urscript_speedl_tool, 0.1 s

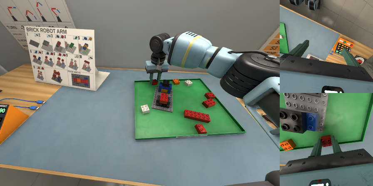R 87 343 438, -1 100 0, -99 0 -14, 30. L -364 48 58, 0 100 0, -100 0 -9, 110. Base. Head -5 45. Camera 367, 0 71 70, 100 0 0

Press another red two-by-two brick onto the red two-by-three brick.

speedl(in_tool([-0.001, 0.000, -0.074, 0.00, 0.00, 0.00]), a=5) # right
rq_move(252) # right
speedl(in_tool([0.000, 0.000, 0.000, 0.00, 0.00, 0.00]), a=5) # left
rq_move(0) # left
set_base([0.000, 0.000, 0.00])
set_head([0.00, 0.00])
